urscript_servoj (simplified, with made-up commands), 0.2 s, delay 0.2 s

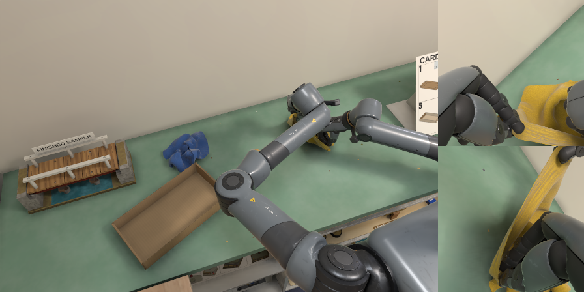R joints 28 49 -38 111 47 -63 16, 581 -144 19, -1 -1 -100, 82 57 -1, 0, tips 16 38 125, 24 53 126, 6 50 126, -13 47 121. L joints 73 36 -68 95 51 -68 62, 634 -59 143, -3 -7 -100, -95 30 0, 0, tips 8 -47 121, 23 -41 121, 6 -46 63, -14 -43 56. Torso joints 654. Camera -50 464 1027, 60 -19 -77, -38 -92 -7
right: servoj([0.4868, 0.8476, -0.6576, 1.9343, 0.8134, -1.0935, 0.2750])
right: rq_move(255)
right: set_thumb([0.016, 0.038, 0.125])
right: set_index([0.024, 0.053, 0.126])
right: set_middle([0.006, 0.050, 0.126])
right: set_ring([-0.013, 0.047, 0.121])
left: servoj([1.2783, 0.6202, -1.1835, 1.6650, 0.8891, -1.1862, 1.0765])
left: rq_move(255)
left: set_thumb([0.008, -0.047, 0.121])
left: set_index([0.023, -0.041, 0.121])
left: set_middle([0.006, -0.046, 0.063])
left: set_ring([-0.014, -0.043, 0.056])
set_torso([0.654])

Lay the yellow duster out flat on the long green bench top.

right: servoj([0.5065, 0.8870, -0.6073, 1.9544, 0.8712, -1.1363, 0.2780])
right: set_thumb([0.019, 0.059, 0.117])
right: set_index([0.023, 0.041, 0.121])
right: set_middle([0.006, 0.043, 0.123])
right: set_ring([-0.012, 0.047, 0.121])
left: servoj([1.2791, 0.6200, -1.1831, 1.6636, 0.8910, -1.1862, 1.0745])
left: set_thumb([0.017, -0.055, 0.119])
left: set_index([0.023, -0.036, 0.119])
left: set_middle([0.006, -0.045, 0.063])
left: set_ring([-0.013, -0.043, 0.056])
